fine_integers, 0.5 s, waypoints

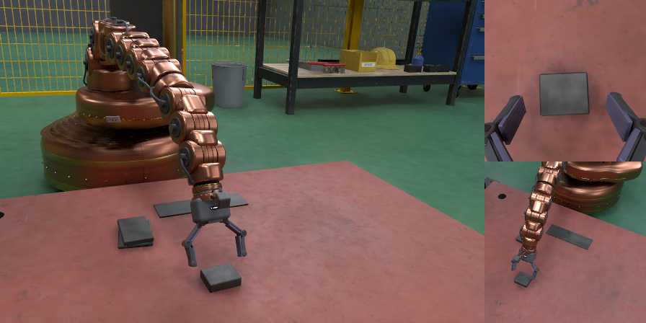R 568 669 123, 34 36 -87, 73 -68 0, 96. Camera 1266 989 618, -88 -35 -34, -38 92 4
56831,66865,12347,-26178,-11444,-6934,9598

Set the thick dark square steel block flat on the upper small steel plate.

57365,67691,9651,-26076,-11502,-7007,9600
